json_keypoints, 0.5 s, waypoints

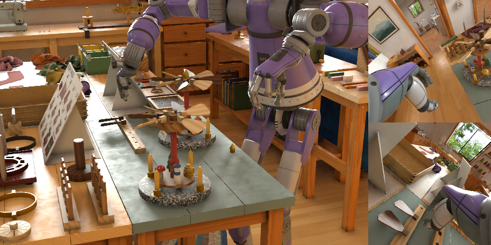R 240 -539 128, 0 0 -100, -38 -92 0, 11, tips 15 28 124, 15 66 126, 6 43 74, -10 40 66. L 517 324 327, 2 -1 -100, -94 34 -2, 44, tips 15 -17 124, 23 -76 125, 7 -76 125, -10 -40 66. Base. Camera 1581 1000 701, -70 -63 -32, -67 75 -2
{"right": {"points": [240.3, -538.4, 247.6, 246.1, -524.2, 127.5, 234.1, -553.2, 127.7], "thumb": [15.2, 28.2, 124.0], "index": [15.4, 66.1, 125.5], "middle": [5.9, 43.0, 74.3], "ring": [-9.8, 40.2, 65.8]}, "left": {"points": [514.9, 325.4, 447.4, 486.7, 334.4, 326.8, 546.9, 312.7, 328.0], "thumb": [15.1, -17.3, 124.0], "index": [23.5, -76.2, 124.9], "middle": [6.5, -76.4, 124.9], "ring": [-9.9, -40.2, 65.5]}, "base": [0.0, 0.0, 0.000]}

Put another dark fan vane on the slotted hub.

{"right": {"points": [231.3, -553.2, 192.0, 239.6, -540.0, 72.0, 223.3, -567.2, 72.1], "thumb": [15.2, 27.2, 124.5], "index": [14.8, 65.9, 124.8], "middle": [5.7, 43.1, 74.5], "ring": [-9.8, 40.4, 65.1]}, "left": {"points": [515.4, 325.5, 447.3, 487.0, 334.6, 326.7, 547.2, 312.9, 328.0], "thumb": [14.9, -17.4, 124.0], "ring": [-9.9, -40.3, 65.3]}}
